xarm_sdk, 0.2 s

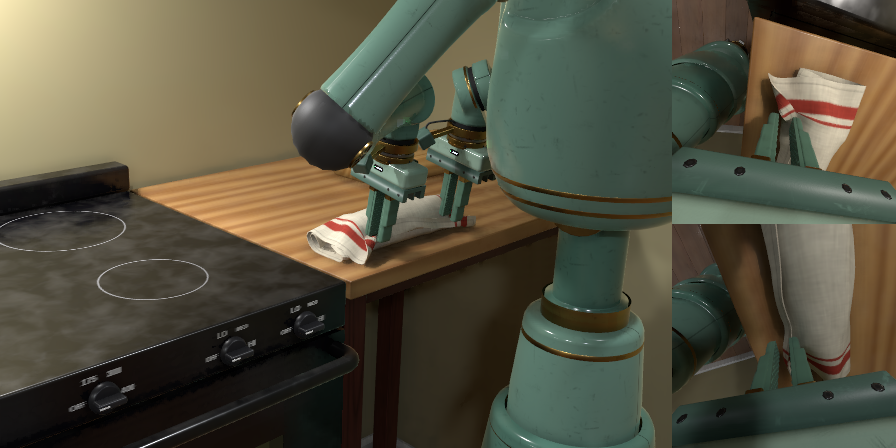R 258 -35 41, 16 -3 -99, 98 -14 17, 14. L 284 131 43, 17 -2 -99, 97 -14 17, 15. Base. Camera -465 1164 472, 60 -74 -31, -77 -63 2
right.set_servo_cartesian([258.2, -35.0, 41.2, 170.4, 0.2, 81.6])
right.set_gripper_position(112)
left.set_servo_cartesian([283.7, 131.3, 42.5, 170.2, -0.1, 81.7])
left.set_gripper_position(120)
base.move(0.0, 0.0, 0.0)

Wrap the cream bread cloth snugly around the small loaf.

right.set_servo_cartesian([255.2, -33.4, 38.9, 170.4, 0.2, 81.6])
right.set_gripper_position(158)
left.set_servo_cartesian([280.3, 131.5, 41.2, 170.2, -0.2, 81.7])
left.set_gripper_position(158)
